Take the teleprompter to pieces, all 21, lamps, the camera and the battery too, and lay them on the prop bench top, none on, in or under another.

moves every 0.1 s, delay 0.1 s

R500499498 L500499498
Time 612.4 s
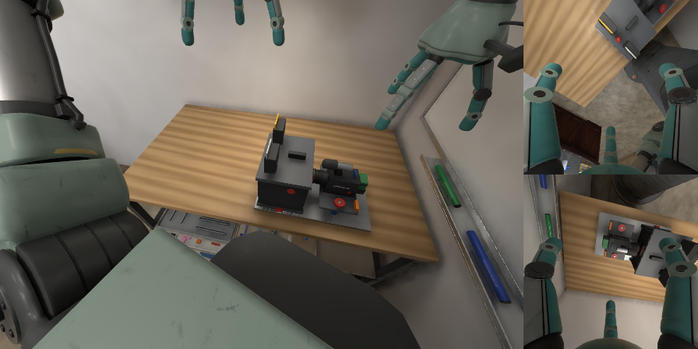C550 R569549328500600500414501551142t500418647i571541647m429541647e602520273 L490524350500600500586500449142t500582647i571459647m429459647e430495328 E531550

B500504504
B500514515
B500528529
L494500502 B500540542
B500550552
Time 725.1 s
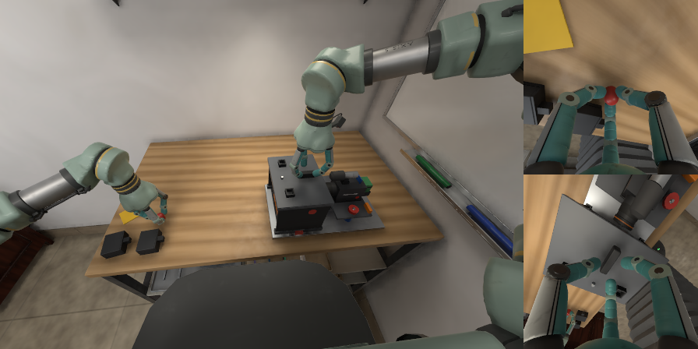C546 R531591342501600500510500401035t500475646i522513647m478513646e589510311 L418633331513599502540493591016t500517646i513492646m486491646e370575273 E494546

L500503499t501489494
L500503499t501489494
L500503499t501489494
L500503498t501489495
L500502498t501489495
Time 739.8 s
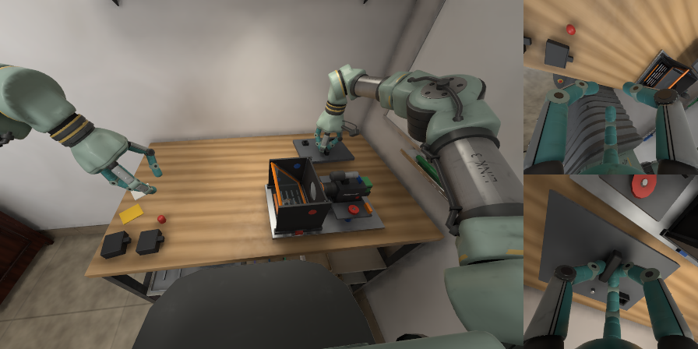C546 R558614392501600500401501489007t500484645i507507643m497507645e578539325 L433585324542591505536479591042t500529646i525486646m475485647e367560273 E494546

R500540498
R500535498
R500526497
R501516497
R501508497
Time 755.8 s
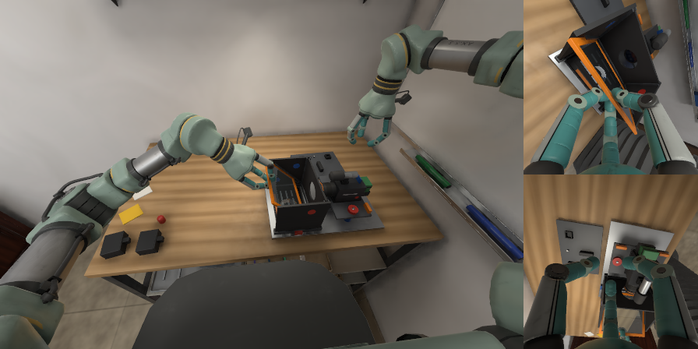C546 R579588373500600500476500403040t500472647i524514647m476514647e604522307 L505600341570571508570429508000t500509646i505496646m495496646e407584304 E494546

L486483497
L483481497
L482481497
L482480497
L481480497
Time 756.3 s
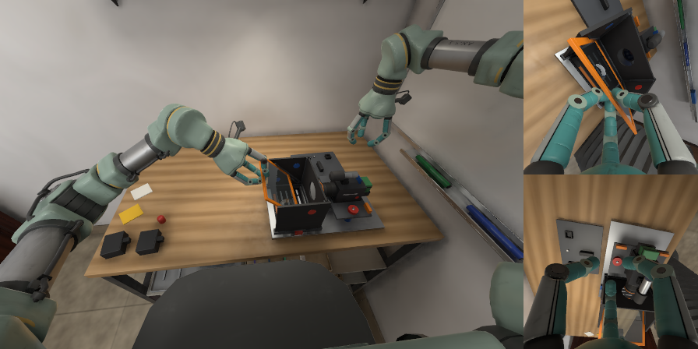C546 R579588373500600500476500403040t500472647i524514647m476514647e604522307 L500595340570571508570429508000t500509646i505496646m495496646e403580303 E494546

L481480497
L481481496
L481481496
L481481496
L481481496
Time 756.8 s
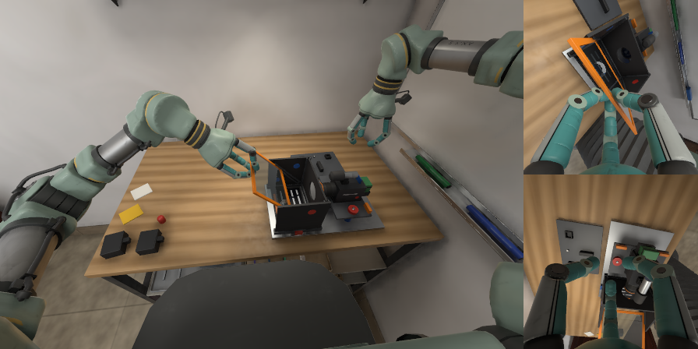C546 R579588373500600500476500403040t500472647i524514647m476514647e604522307 L493588340570571508570429508000t500509646i505496646m495496646e398576302 E494546

L482482496
L482482496
L483483497
L484484497
L487487498
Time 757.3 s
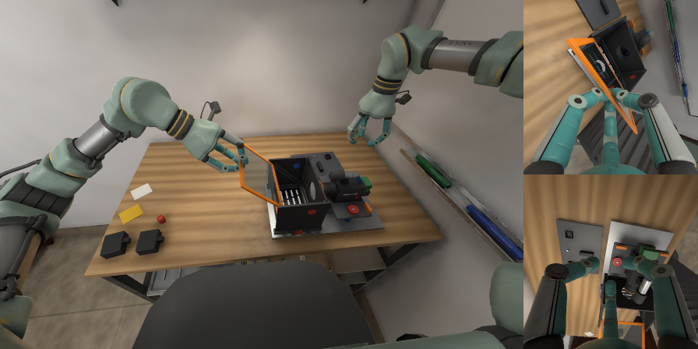C546 R579588373500600500476500403040t500472647i524514647m476514647e604522307 L486581339570571508570429508000t500509646i505496646m495496646e393572300 E494546

L490489498
hold
hold
hold
hold
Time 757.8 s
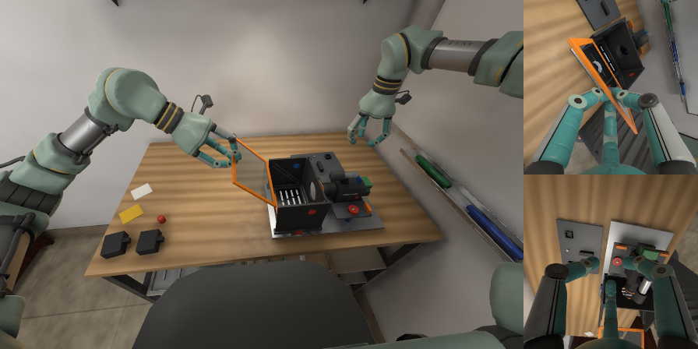C546 R579588373500600500476500403040t500472647i524514647m476514647e604522307 L482578338570571508570429508000t500509646i505496646m495496646e391569299 E494546

L497498499
L494498498
L489498498
L485497497e493503493
L479498495500501499500
L475501492500501498500
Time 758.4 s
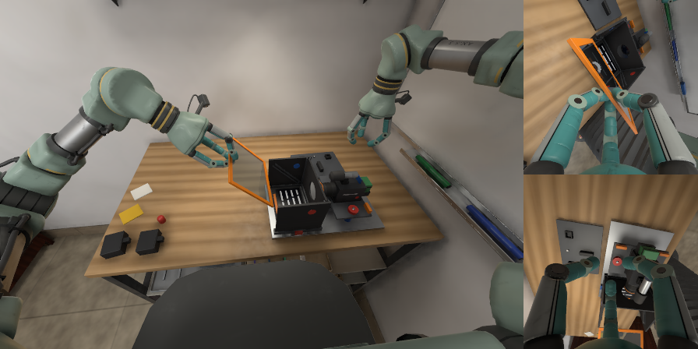C546 R579588373500600500476500403040t500472647i524514647m476514647e604522307 L480577338570571508570429508000t500509646i505496646m495496646e389569297 E494546

L471509488501500495500
L470516485501500492500
L470525482501500489500
L472531480501500487500
L475537480502500485500
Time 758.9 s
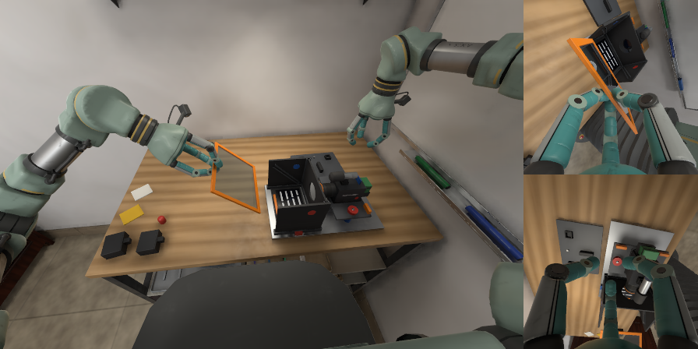C546 R579589373500600500476500403040t500472647i524514647m476514647e605522307 L470582334575566508565425507000t500509646i505496646m495496646e381576287 E494546

L479541480502500485500m524515480
L484545483502500486500
L490547486501500487500
L496551491501500489500
L501552494501500490500
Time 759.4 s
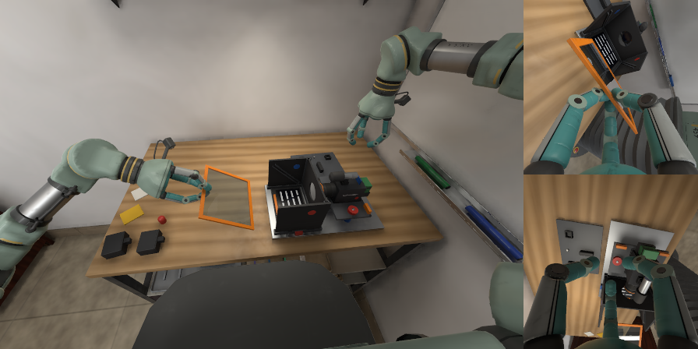C546 R579588373500600500476500403040t500472647i524514647m476514647e605522308 L462598328586550509550414505000t500509646i505496646m495497646e373591268 E494546

L505551496501500491500
L507548496501500492500
L506542496501500494500
L505536496
L503528497500500498500
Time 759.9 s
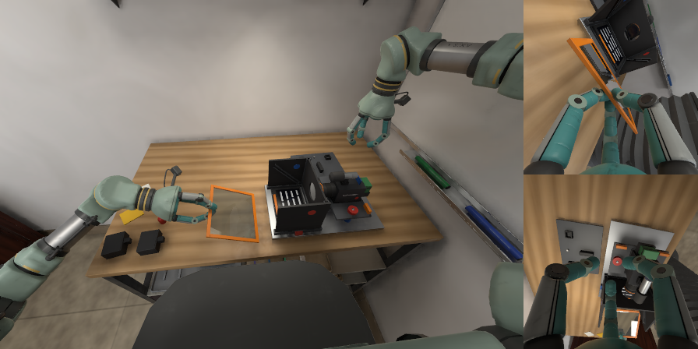C546 R579588373500600500476500403040t500472647i524514647m476514647e605522308 L464617326591539510539408504000t500509646i505496645m495497646e376603260 E494546

L503521498
L502514499
L502508499
hold
hold
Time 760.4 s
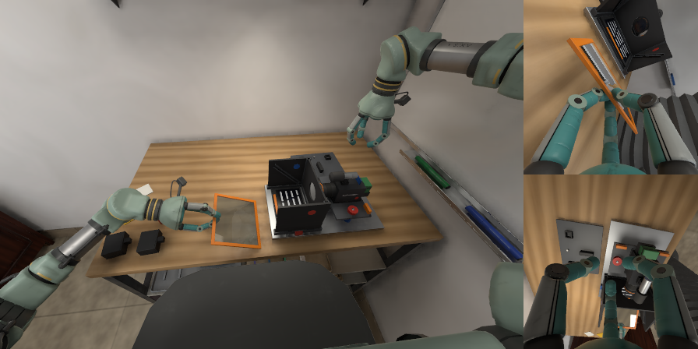C546 R579588373500600500476500403040t500472647i524514647m476514647e605522308 L465626326592538509538407504000t500509646i505496645m495497646e379607258 E494546

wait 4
L501499499
hold
hold
L501500499t500482490i480512485m520512484
L500501499t500485492i483510488m518511487
L499503499t500487493i485509490m516510489
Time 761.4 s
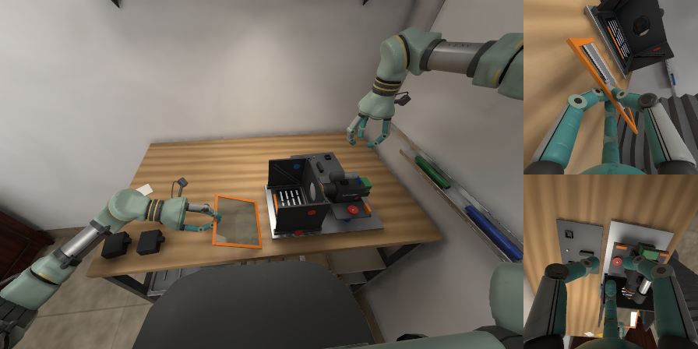C546 R579588373500600500476500403040t500472647i524514647m476514647e605522308 L465627326592538509538407504000t500509646i505496646m495497646e379607258 E494546

L498505498t500488493i487508490m514509490
L498507498t500488494i488508491m513508491
L498509498t500489494i488507492m512508491
L497510498t500490495i489507493m512508492
L497510498m511508492
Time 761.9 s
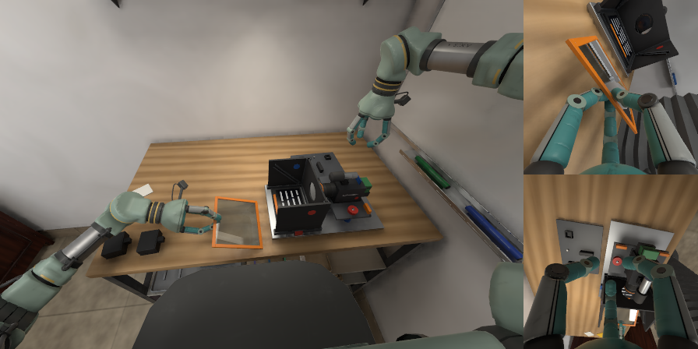C546 R579588373500600500476500403040t500472647i524514647m476514647e605522308 L465629326592538509538407504000t500509646i506496646m495496646e379608257 E494546

L498508499
L499505499t500491495i490507493
Lm511508493
Lt500491496
hold
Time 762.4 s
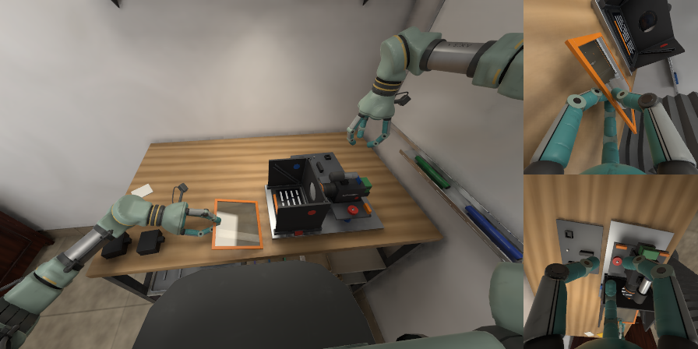C546 R579588373500600500476500403040t500472647i524514647m476514647e605522308 L464632325592538509537407504000t500509646i506495646m495495646e380609256 E494546

hold
L498499499t500494497i493505495m507506494
L495499499t500507499i505498499m495498498
L491499499t500521500i519490500m480490500
L489499499t500525501i524488501m476488501
L487498498m477488501
L487498498t500508500m483491499
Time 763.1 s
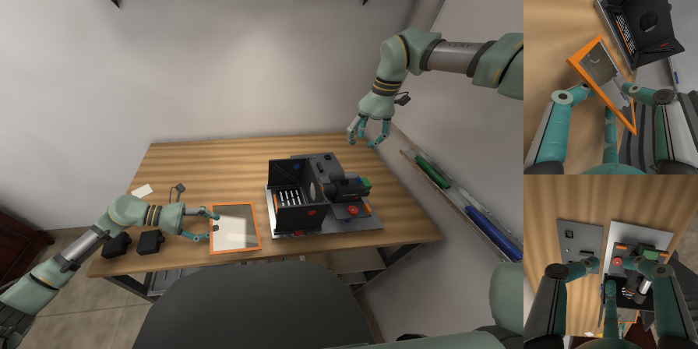C546 R579588373500600500476500403040t500472647i524514647m476514647e604522308 L461633325592538510538407504042t500531647i524486646m476486647e379608256 E494546

L489499497m491495499
L491499498m499500500
Lm504502501
L497499499
Lm503502500
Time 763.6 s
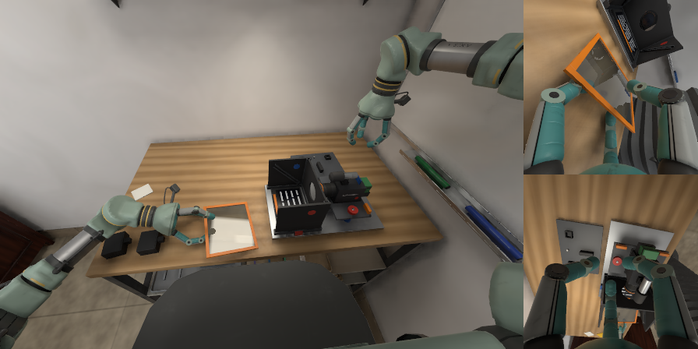C546 R579588373500600500476500403040t500472647i524514647m476514647e605522308 L458633325592538509538407504056t500535647i530482647m467481646e377607254 E494546

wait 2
Lt500508501
hold
Lt500509501
Lt500509500
Lt500509500
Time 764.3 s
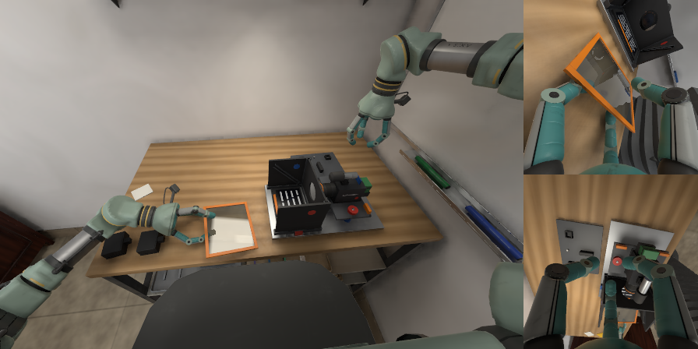C546 R579588373500600500476500403040t500472647i524514647m476514647e605522308 L458633325592538509538407504060t500543648i531482647m469482646e377607254 E494546

Lt500509500
Lt500509500
Lt500509499
Lt500509499
Lt500509499
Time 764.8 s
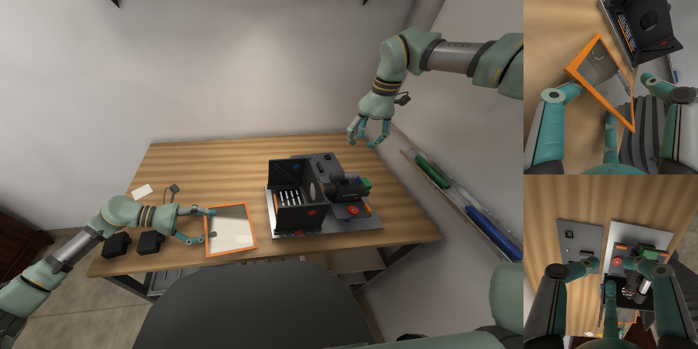C546 R579588373500600500476500403040t500472647i524514647m476514647e605522308 L458633325592538509538407504070t500558647i531482647m469482646e377607254 E494546

Lt500509498
Lt500509498
hold
hold
L500498499500500501500t500502500
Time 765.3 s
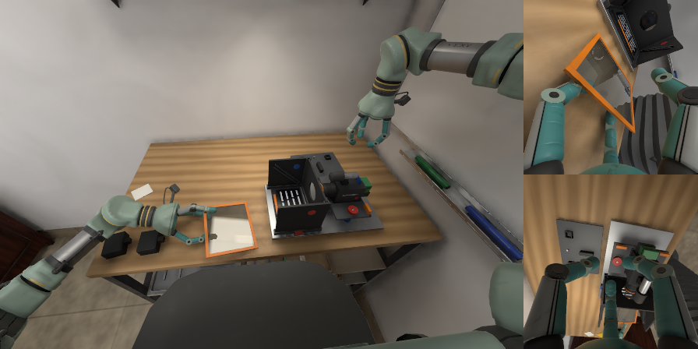C546 R579588373500600500476500403040t500472647i524514647m476514647e605522308 L458633325592538509538407504079t500571645i531482647m469482646e377607254 E494546

L501498499500500504500t500502500
L502498501500500509500t500502500
L504498502499500513500t500502500
L505499502498500516500t500502500
L505499502498500518500t500502500
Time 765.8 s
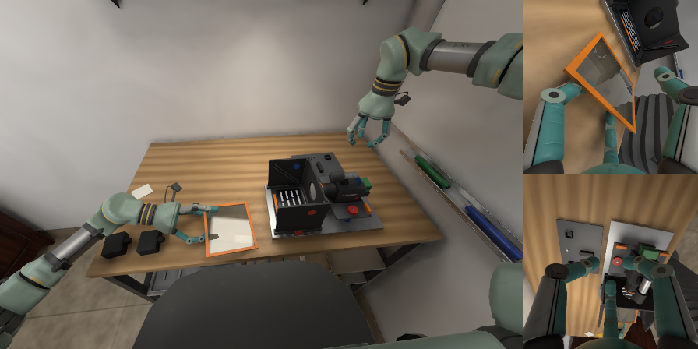C546 R579588373500600500476500403040t500472647i524514647m476514647e605522308 L458633325589544509544410504081t500574645i531482647m469482646e376605256 E494546

L506499502498500519500t500502500
L506499502498500520500t500502500
L505499503498499520500t500503500
L505500503498499520500e506489528
L504500504499500520500t500503499
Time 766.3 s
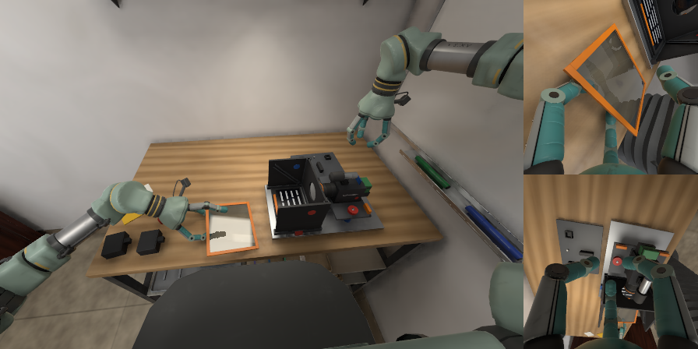C546 R579588373500600500476500403040t500472647i524514647m476514647e605522308 L460634326576565507565424507083t500578645i531482647m469482646e376599264 E494546

L504501504499500520500t500503499
L505500503499500520500t500503499
L505499502498500520500
L505499502498500520500t500502500
L505499502498500520500
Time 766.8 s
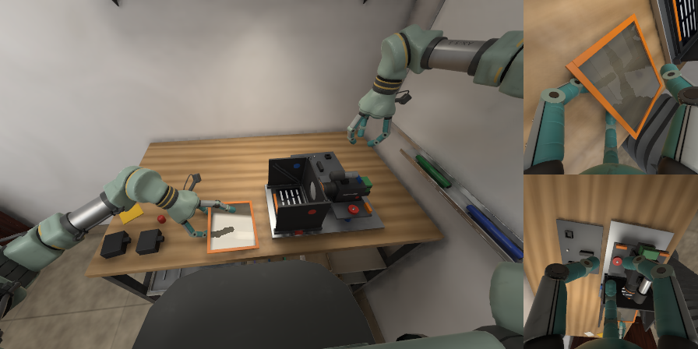C546 R579588373500600500476500403040t500472647i524514647m476514647e604522308 L461634328556583506582444509086t500582644i531482647m469482646e379593275 E494546

L504500502498500520500t500502500
L504500502498500520500t500503499
L503500501498500520500t500503499
L501501500498500520500t500503499
L500501500498500519500
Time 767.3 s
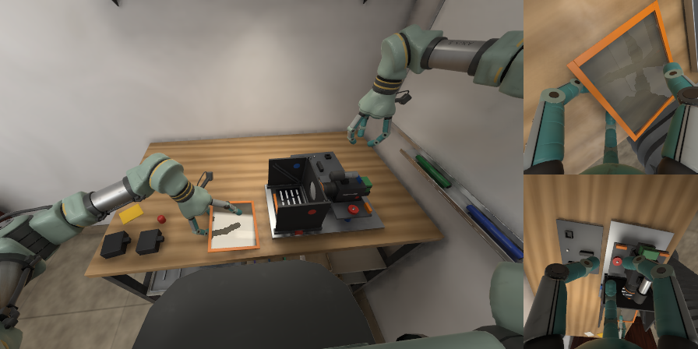C546 R579588373500600500476500403040t500472647i524514647m476514647e604522308 L462635329532595503594468510088t500586643i531482647m469482646e386587288 E494546

L500501499499500518500t500502499
L500501499499500515500t500502499
L500500499499500511500
L500500499499500507500
Lt500501500
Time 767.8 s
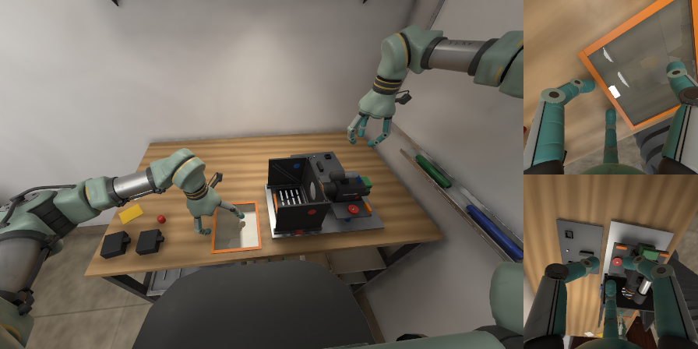C546 R579588373500600500476500403040t500472647i524514647m476514647e604522307 L461636329510599501599490510090t500589642i531483647m469482646e393580297 E494546

hold
Lt500501500
Lt500502499
Lt500502499
Lt500486504i496502500m503502500
L499497499t500467505i490506500m510506500
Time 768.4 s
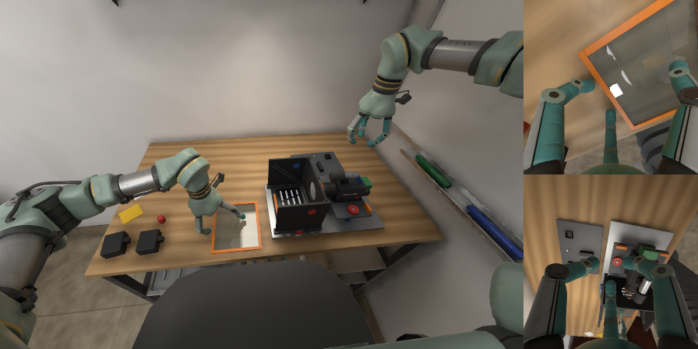C546 R579588373500600500476500403040t500472647i524514647m476514647e604522307 L462636329507600501599493510091t500591641i530483647m469482646e394579298 E494546

L498494499t500469504
L497488498t500476501i495502500m504502500
L497482498t500484500i497502500m504502500
L501473499t500487500i498501500
L506466500t500488500m502501500
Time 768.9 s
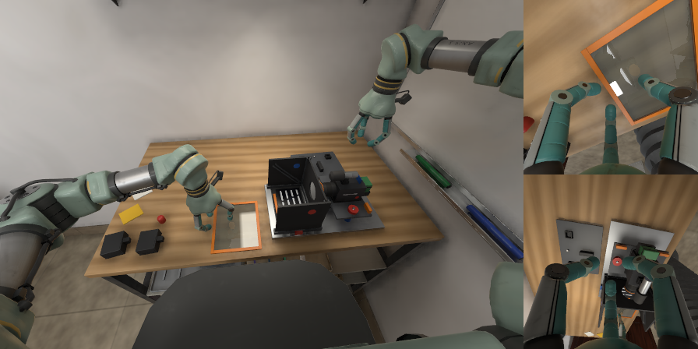C546 R579588373500600500476500403040t500472647i524514647m476514647e604522307 L461633329507600501599493510050t500550647i521488647m479488647e394578298 E494546

L515458503t500488500
L524454505t500488500e522475521
L532449507500500501500t500488500
L537447509t500488500
L539446509t500499499i498501499m502501499
